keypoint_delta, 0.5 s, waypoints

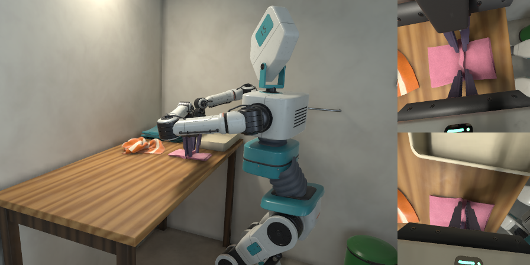R -2 471 1564, -8 98 -20, 93 0 -37, 12. L -35 469 1490, 9 97 22, 92 0 -38, 9. Base. Camera 1290, 1 23 97, 100 -4 0

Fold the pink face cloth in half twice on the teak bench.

R501492499504500500495500503 L500491499495500502503500498
